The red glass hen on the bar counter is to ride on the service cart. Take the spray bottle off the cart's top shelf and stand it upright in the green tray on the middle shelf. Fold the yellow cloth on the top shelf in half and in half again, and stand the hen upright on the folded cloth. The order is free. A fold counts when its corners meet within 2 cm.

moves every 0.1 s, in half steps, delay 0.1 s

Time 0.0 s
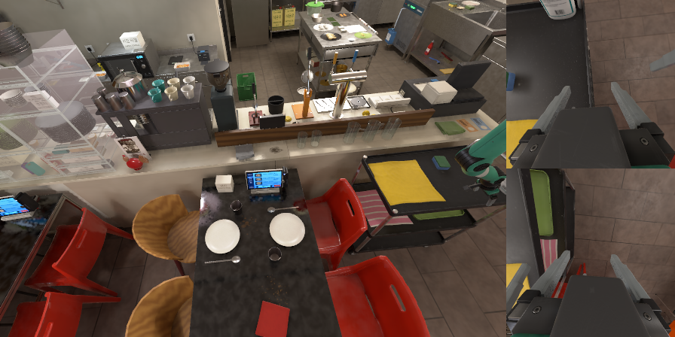C552 R797765350500600500508500400080e765661320 L786764393548588504508500400080e707674387

hold
B500499503
B499498511
B499496523
B498493535
B498491546
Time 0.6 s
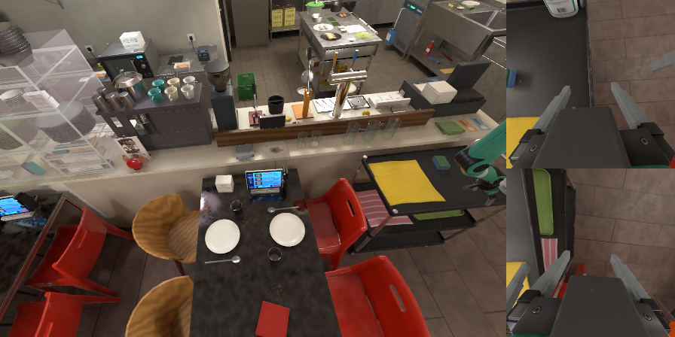C552 R796765352500600500511500401080e766661321 L784764394548588505511500401080e705674385

B497489555
B497487563
B497486570
B497485576
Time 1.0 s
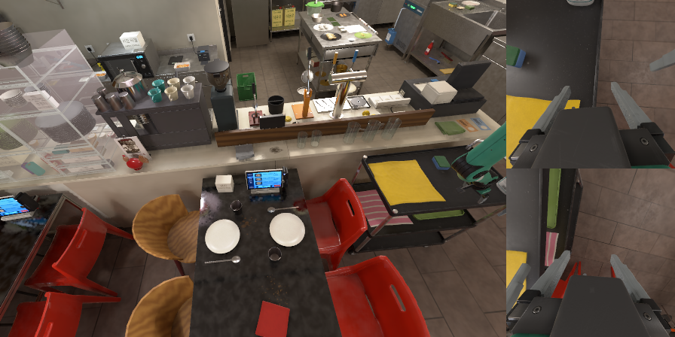C552 R793765357500600500526500403080e768661322 L774764397546588512526500403080e698674377

B497484580
B497484581
B497484581
B497484579
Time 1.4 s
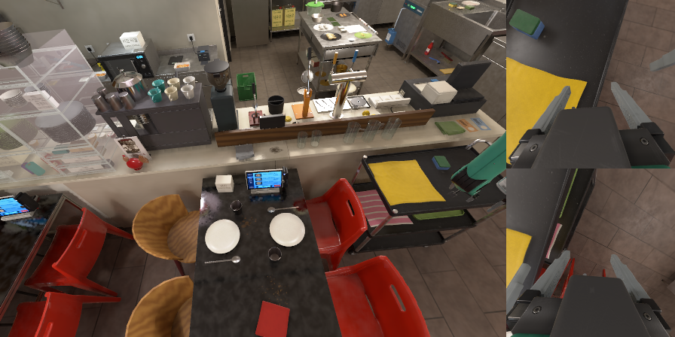C552 R786765364500600500547500412080e770661325 L759764399542588522547500412080e690674362

B497485575
B497486570
B497488563
B497489555
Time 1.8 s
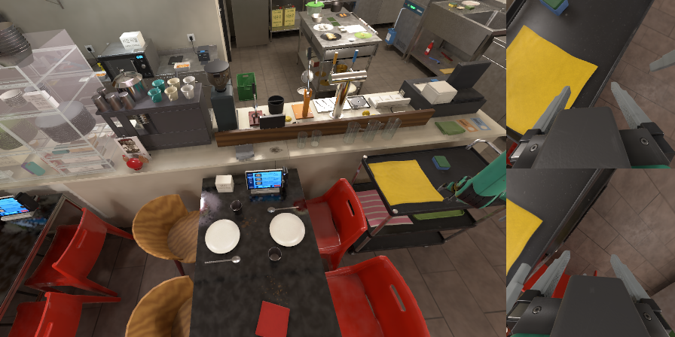C552 R779765370500600500566500424080e771661327 L744764398536588531565500424080e685674346

B498491546
B499493535
B499495523
B499498512
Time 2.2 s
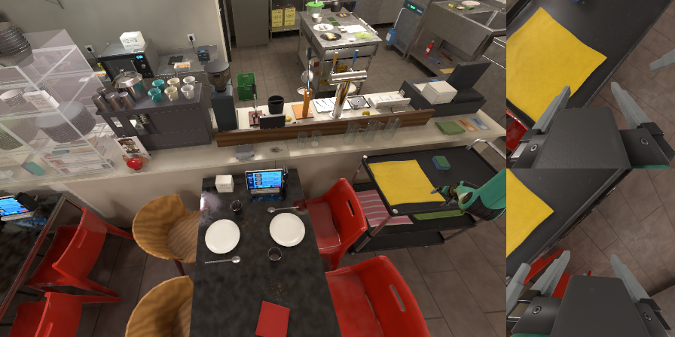C552 R773765373500600500575500434080e772661329 L736764395532588536575500434080e684674336

B499499507
B498499512
B496498523
B494497536
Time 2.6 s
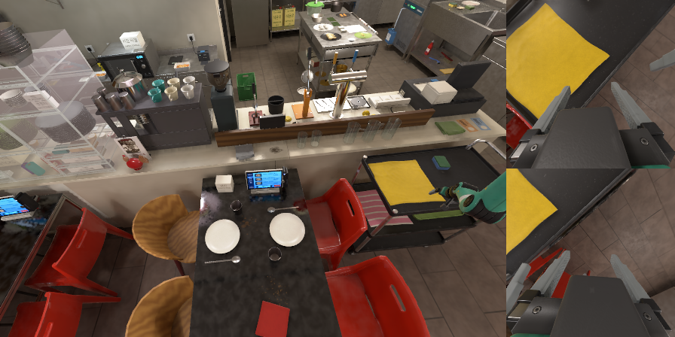C552 R772765373500600500578500437080e772661330 L733764395530588537578500437080e683674334

B492495547
B490494557
B489493565
B488492571
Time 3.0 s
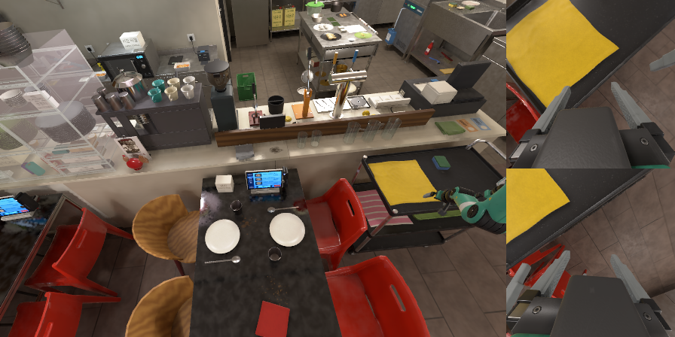C552 R763765374500600500585500447080e769661331 L723764390525588541585500447080e681674323

B487491576
B487491580
B487492582
B486492581
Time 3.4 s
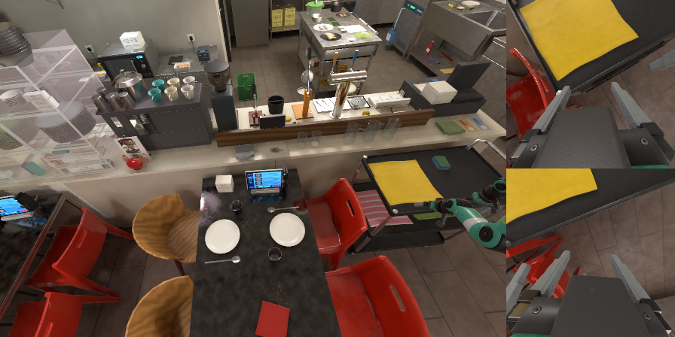C552 R750765373500600500594500467080e765661332 L706764380516588545594500467080e680674306

B486492579
B487492575
B489492570
B490493563
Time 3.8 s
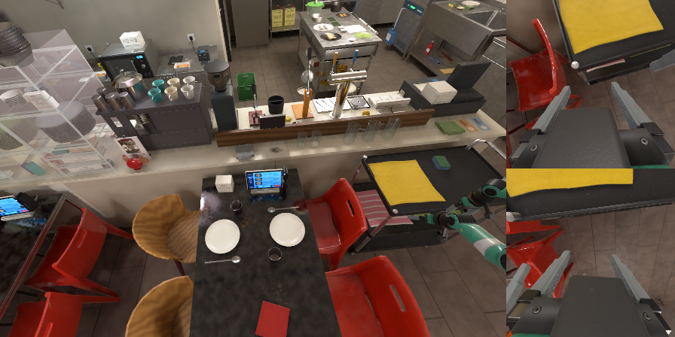C552 R736765368500600500599500490080e759661332 L692764365505588548599500490080e684674287

B491494554
B492495544
B494497534
B496498522
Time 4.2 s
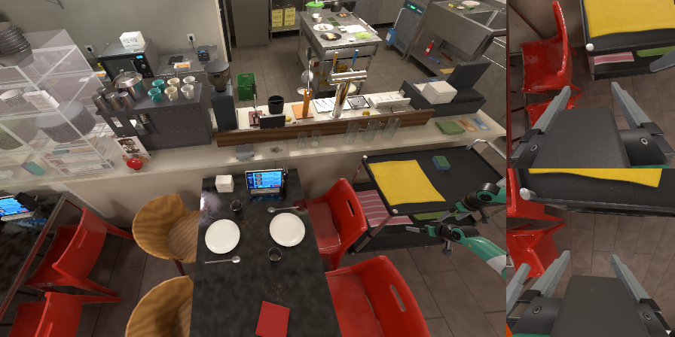C552 R727765363500600500600500506080e756661332 L684764353497588548600500506080e689674275

B498499510
hold
hold
R512506512508500501500 L494484515504500501500
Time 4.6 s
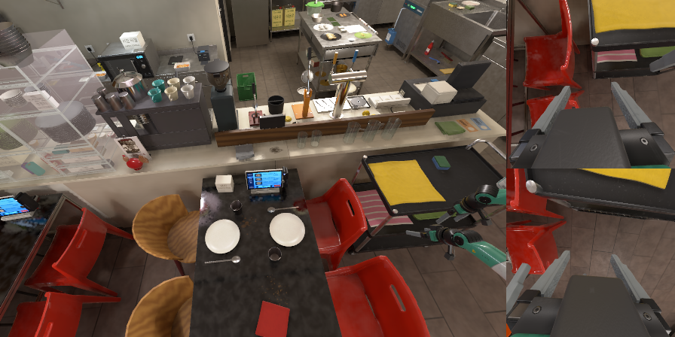C552 R725765362500600500599500510080e755661331 L682764350495588548599500510080e690674272

R528512526516502502500 L491468532508498501500
R551518543529504504500 L482444553515498504500
R569518554539504504500 L476424570519496505500
R584512560547504505500 L472408581521496505500
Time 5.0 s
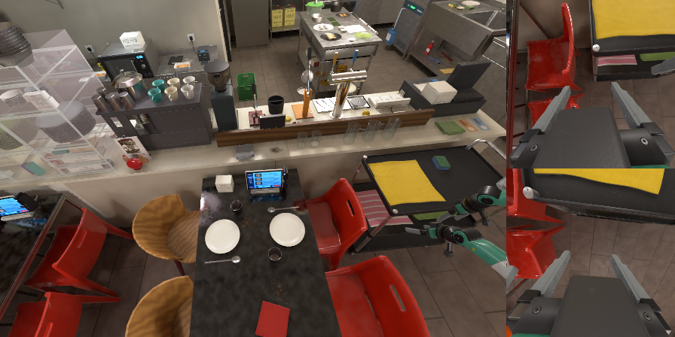C552 R728767365499600507600500509080e760664328 L681761354495586551599500511080e690674272

R594502560551504504500 L469400588523494507500
R602488557553506504500 L465392590525494506500
R609476552553506502500 L464388593527494506500
R614464547553506500500 L462382595527494506500
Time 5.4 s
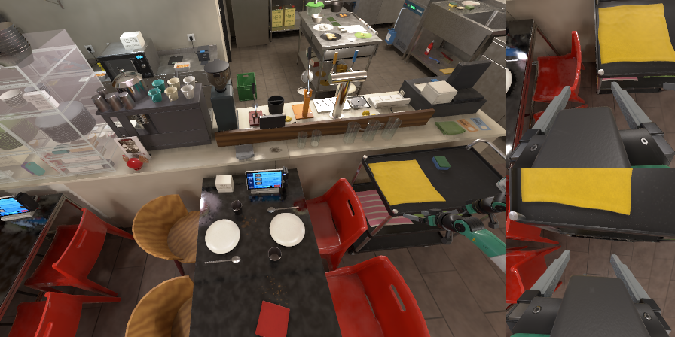C552 R742768374498595531600500507080e773672317 L677746367491579560599501513080e691674274

R618454545552506498500 L462382595528494508500
R620446542552508498500 L462380597528496508500
R621440540552508496495 L462378595528496508500
R621436536550510496500 L460378595527496506500
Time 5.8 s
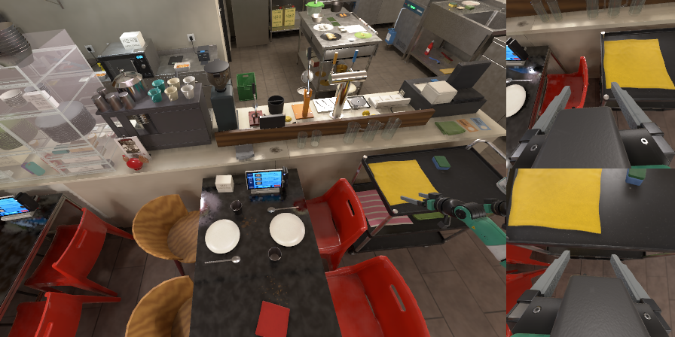C552 R759762381499583555600499504080e785676304 L671728382487570571599503516080e690675279

R621432534548510495500 L462376595529494506500
R620428532546510495500 L462378593527494506500
R618426532544510495500 L464376593527496506500
R618422530544510495500 L463376591527496506500
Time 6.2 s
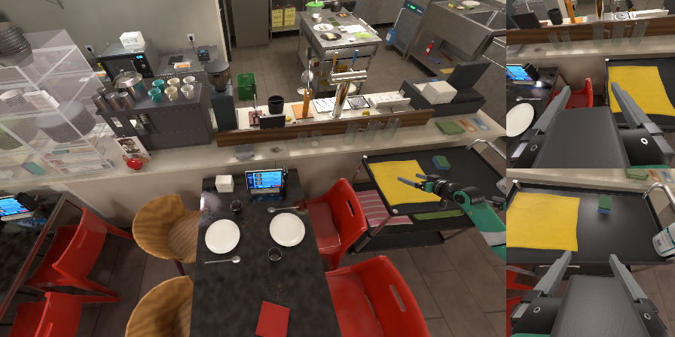C552 R778752387504567574600497498075e790676293 L665709396483558580598503519080e689676288

R616420529542510496493 L463376589527496506500
R609422524538508496500 L466384582525496504500
R600428519534508497500 L471394573521496505500
R596428518532506497504 L472400569519498503500
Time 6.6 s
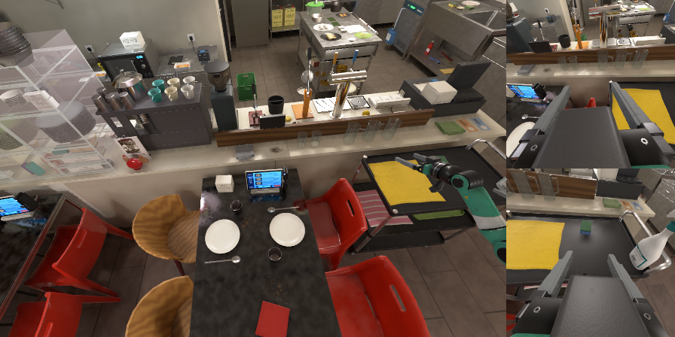C552 R795741391509549587600496492068e787675288 L660690410480546587598503521080e686675299

R602424517530506497500 L470392571521498505500
R610420518530506497500 L467384576523496505500
R618416516530504497496 L464376580523496505500
R622414516530504497500 L464372582523496505500
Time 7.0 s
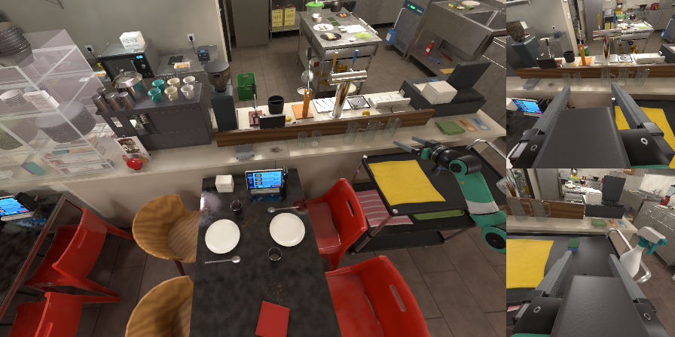C552 R810730394512534593599496489072e783675289 L655673422478536591597502523080e683673310

R625412513530502499500 L464370582523496505500
R625410511528502500500 L464370580523496505500
R627408509526500500500 L465370578521496505500
R623408507524498500500 L465372576521498505500
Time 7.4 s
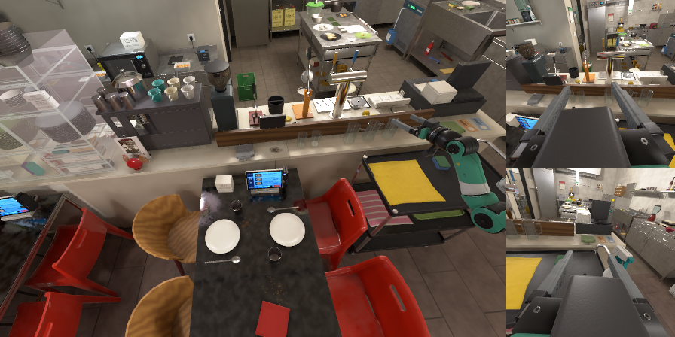C552 R829716396513518597599498487068e785676297 L650654435475524594597501525080e679667324

R618410506522496501500 L469374574519498503500
R608414502518496501500 L472384565517498504500
R589430500514496500500 L478404552514498502500
R566446498510498500500 L483428537510498502500
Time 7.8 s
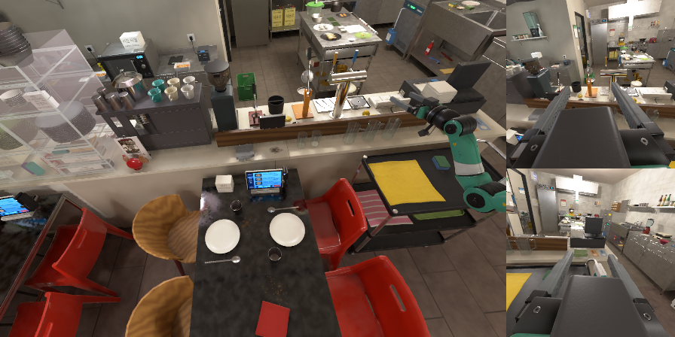C552 R848702397511506599599499489068e795675304 L645634446474514596596501526080e675657337

R538468500 L489458522
R518484499
L499492504502500500500
hold
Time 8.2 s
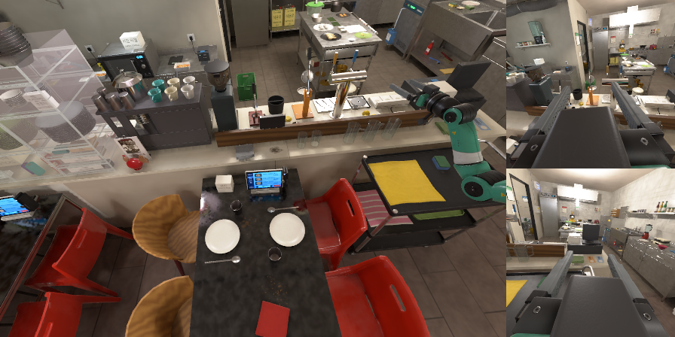C552 R856696397510502600600500490068e800674306 L643625451473509596596500527080e673652343

hold
L500500500
R500504500 L500504500
R500512500e502512500 L500512500e500512500
R500524500e502524500 L500524500e500526500
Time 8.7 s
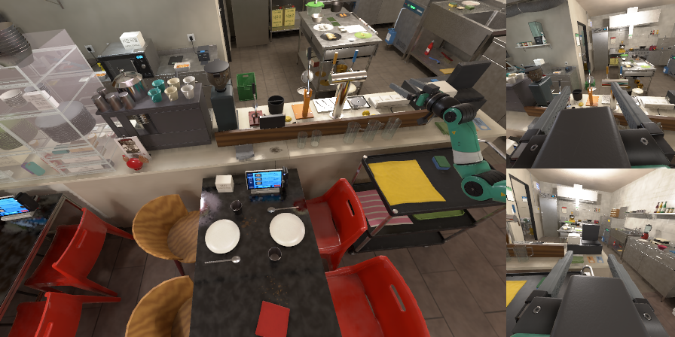C552 R856696397510502599599500490068e800674306 L643625451473509596596500527080e673652343

R500538500e500540500 L500538500e500540500
R500552500e502550502 L500552500e500550500
R500564500e504554501 L500564500e501560496
R500566500e505556503 L500568500e501562496
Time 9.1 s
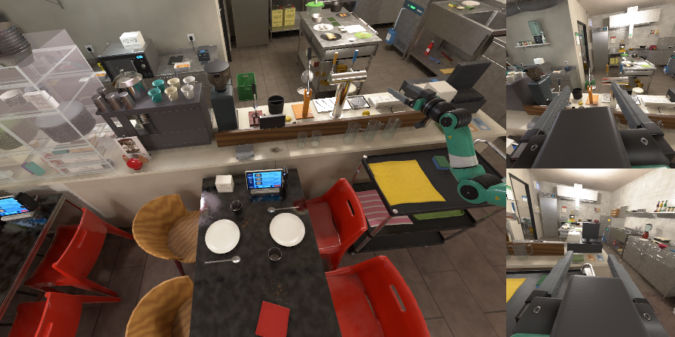C552 R856702397510502599600500490068e801679307 L643631451473509596596500527080e673657343

R500566500e504556501 L500566500e501562496
R500558500e502556500 L500560500e500558500
R500558500e500556500 L500558500e500558500
R500558500e500556500 L500556500e500558500
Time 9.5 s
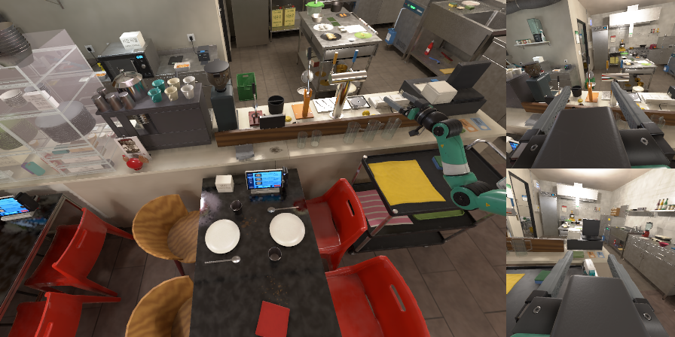C552 R856712397510502599600500490068e801688307 L643641451473509596596500527080e673666342

R500558500e500558500 L500556500e500558500
R500558500e500558500 L500556500e500558500
R500558500e500558500 L500558500e500558500
R500556500e500558500 L500556500e500558500
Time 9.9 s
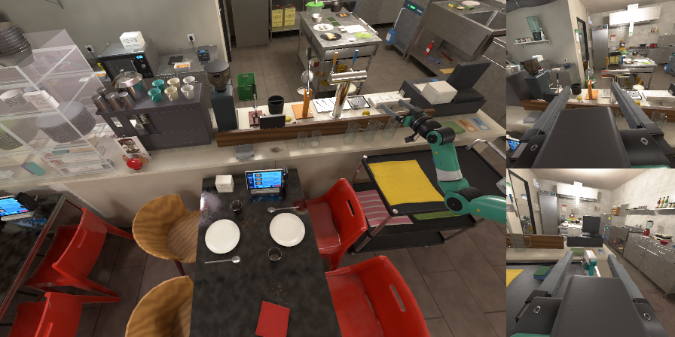C552 R856721397510502599599500490068e801697307 L643650451473509596596500527080e673675342

R500558500e500558500 L500558500e500558500
R500558500e500558500 L500558500e500558500
R500558500e500558500 L500558500e500558500
R500556500e500558500 L500556500e500558500
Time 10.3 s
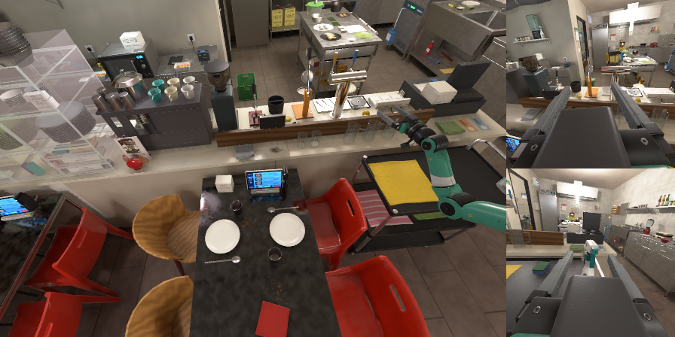C552 R856730397510502599599500490068e801706307 L643659451473509596596500527080e673684342

R500556500e500558500 L500556500e500558500
R500558500e500558500 L500556500e500558500
R500558500e500558500 L500556500e500558500
R500556500e500558500 L500556500e500558500
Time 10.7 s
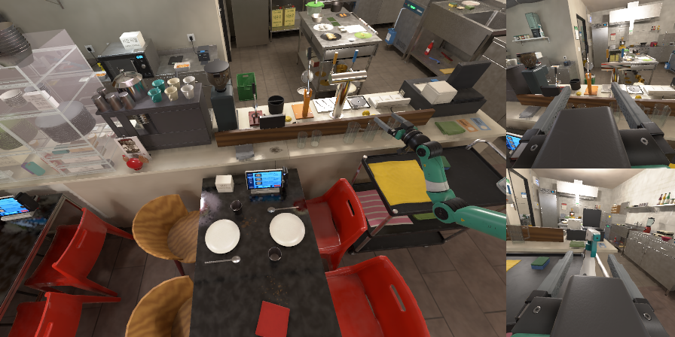C552 R856739397510502599599500490068e801715307 L643668451473509596596500527080e673693342

R500550500e498558498 L500552500e500556502
R500542500e496556499 L500542500e499550504
R500530500e496542499 L500530500e499536504
hold
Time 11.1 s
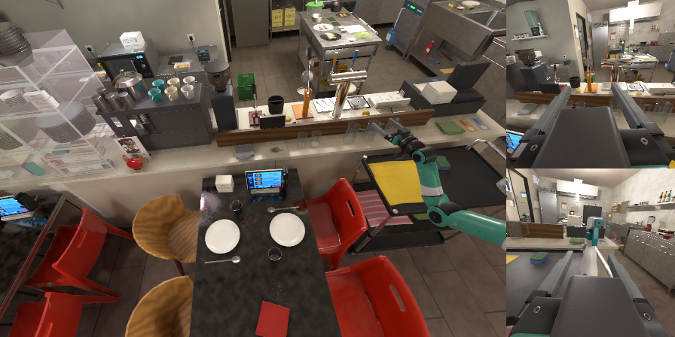C552 R856746397510502599599500490068e801724307 L643676451473509596596500527080e673702342

L500506500
R500502500
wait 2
R503498522500496500500
R509496545500492500500
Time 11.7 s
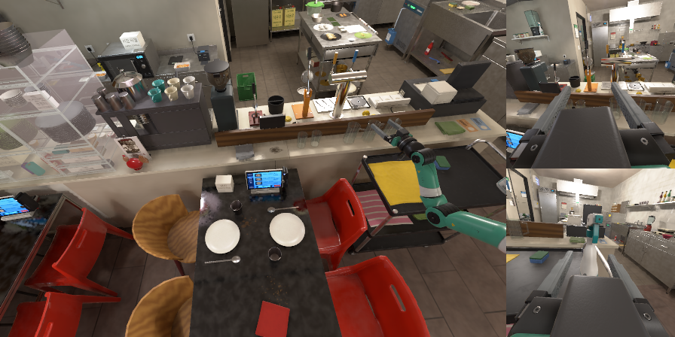C552 R856747397510502599599500490068e800727306 L643677451473509596596500527080e673704343

R513494573500490500500
R514494589500488500500
R510496592
R507496588500494500500
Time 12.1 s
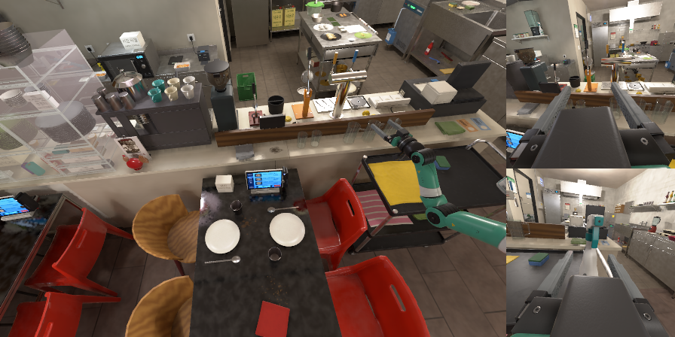C552 R858747405506501600600500494068e807724312 L643677451473509596596500527080e673704343

R505498582
R502500577
R500500569
R501500559
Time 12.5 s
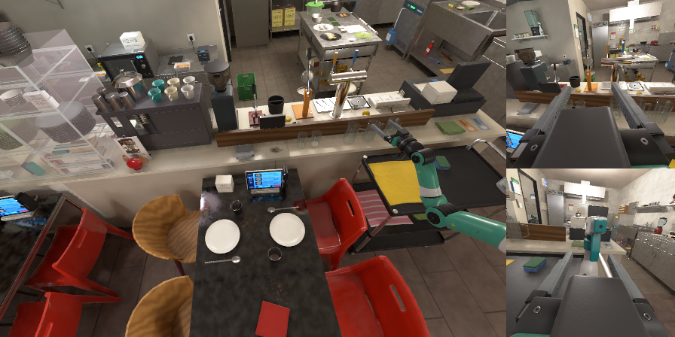C552 R859746419503501600600500497068e815719322 L643677451473509596596500527080e673704343

R500502538
R501502522
R499502508
R500500502498500500460
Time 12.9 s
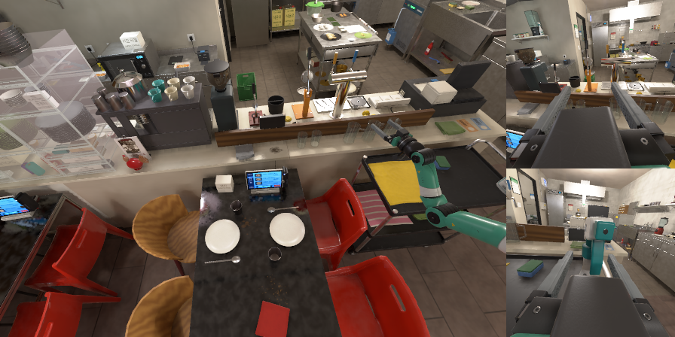C552 R859746426503501600600500497068e819715328 L643677451473509596596500527080e673704343

R500500500498500500460
R500500500500500500460
R500500500500500500460
R500500500500500500460
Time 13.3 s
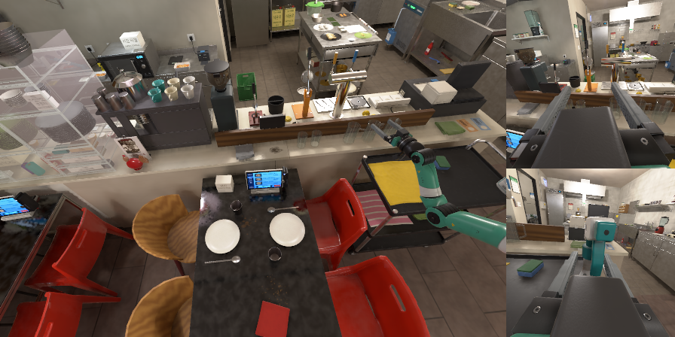C552 R859746426503502600600500497042e819715328 L643677451473509596596500527080e673704343

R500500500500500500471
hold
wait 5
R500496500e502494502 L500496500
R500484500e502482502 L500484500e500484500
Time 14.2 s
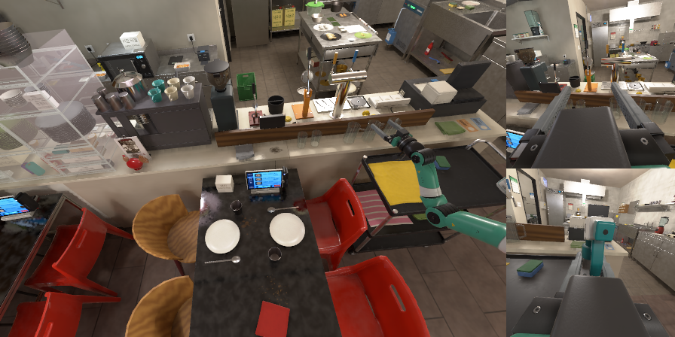C552 R859746426503502600600500497029e819715328 L643677451473509596596500527080e673704343

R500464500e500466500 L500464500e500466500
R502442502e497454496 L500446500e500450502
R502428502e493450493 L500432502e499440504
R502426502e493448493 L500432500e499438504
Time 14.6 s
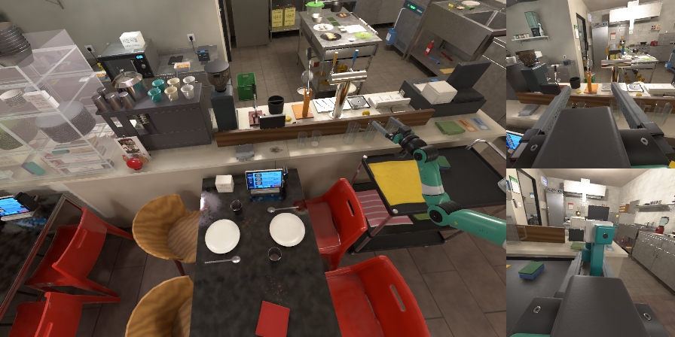C552 R859741426503502600600500497030e819711328 L643671451473509596596500527080e673700343

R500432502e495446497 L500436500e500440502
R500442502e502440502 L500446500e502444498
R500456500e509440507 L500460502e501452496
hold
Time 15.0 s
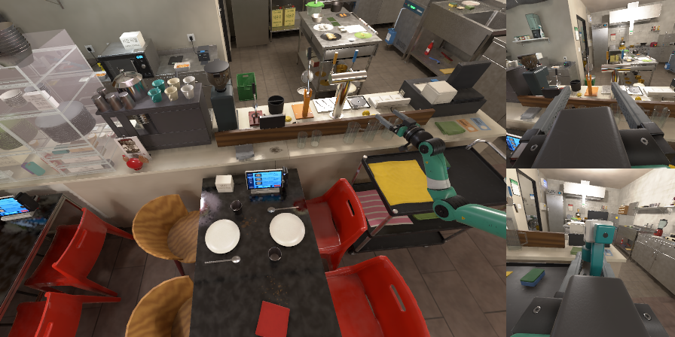C552 R859731426503502600600500497030e818703328 L642662451473509596596500527080e673691343

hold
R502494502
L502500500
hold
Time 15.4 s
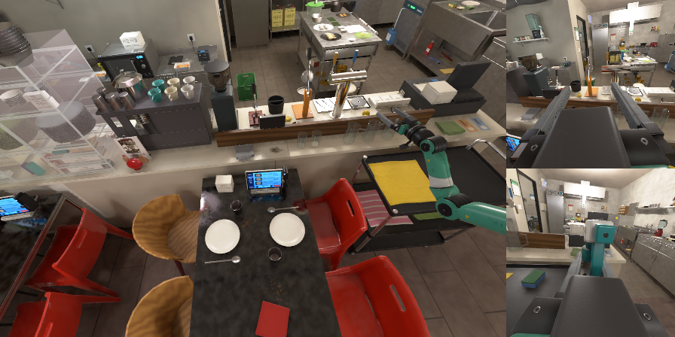C552 R859730426503502600600500497029e819697329 L642660451473509596596500527080e673687343

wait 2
R484498488
R464500473
R434502451
R411502437
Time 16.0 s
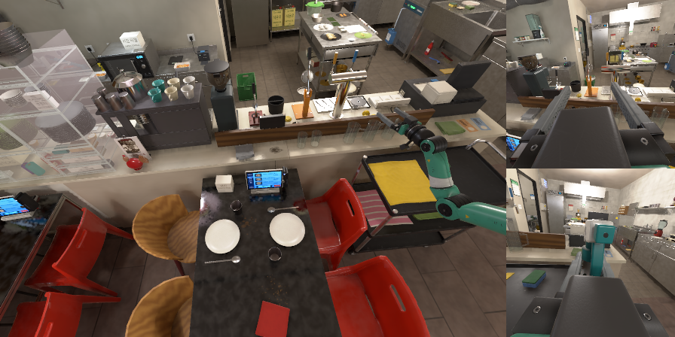C552 R857730425503502600600500497029e817700326 L643660451473509596596500527080e673687343

R395500425502502500500
R389500420
R384500417504502499500
R384500417
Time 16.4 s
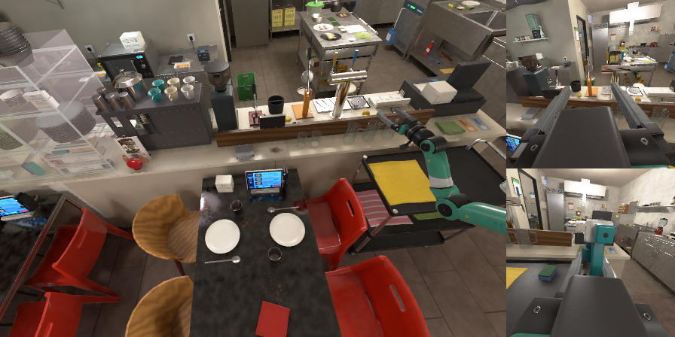C552 R842731414504503600600500496029e800709312 L643660451473509596596500527080e673687343

R384500417504500499500
R384500417
R384500417502502500500
R384502419
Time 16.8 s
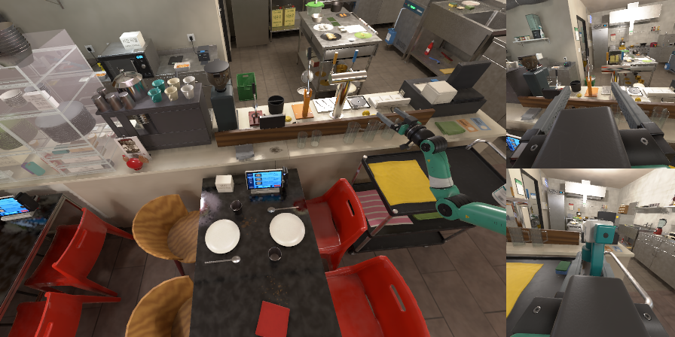C552 R824732401505503600600500495029e784711296 L643660451473509596596500527080e673687343

R393502423
R402502428502500500500
R413502436502500500500
R422502443
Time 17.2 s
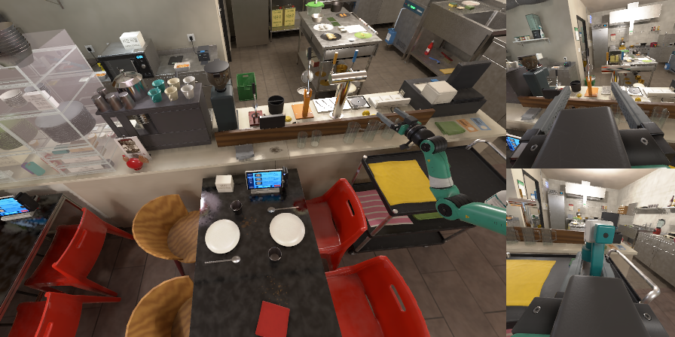C552 R807733389506502600600500494029e776707279 L643660451473509596596500527080e673687343

R434502451
R448504462
R464504475
hold
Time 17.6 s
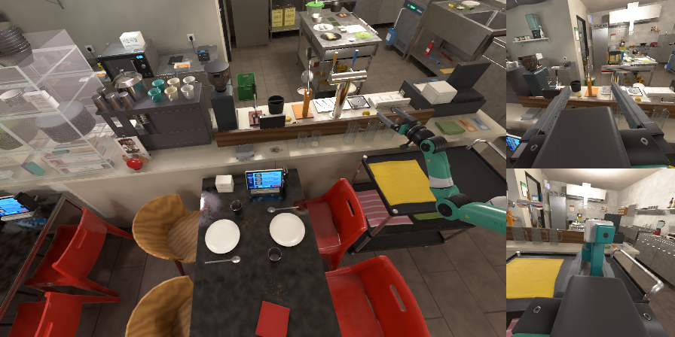C552 R796733381507501600600500493029e780703267 L643660451473509596596500527080e673687343

R493500495
hold
R500498500
hold
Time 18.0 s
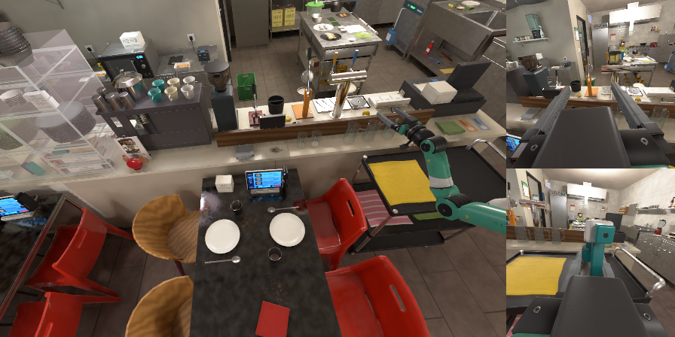C552 R793734379506502600600500494029e784702265 L643660451473509596596500527080e673687343

hold
hold
hold
R500500500 L500502500
R500506500e506508497 L500508500e500508500
